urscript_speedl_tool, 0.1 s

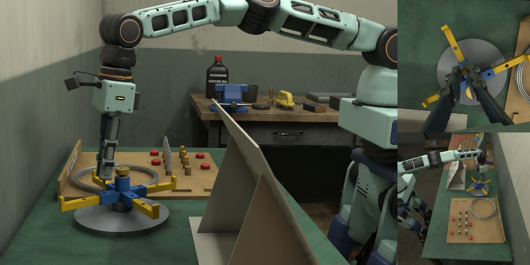R -183 281 931, -11 99 -5, -43 0 90, 13. Base. Camera 1249, 1 21 98, 100 -4 0

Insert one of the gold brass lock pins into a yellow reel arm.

speedl(in_tool([-0.009, -0.002, 0.001, 0.00, 0.00, 0.00]), a=5)
rq_move(242)
set_base([0.000, 0.000, 0.00])
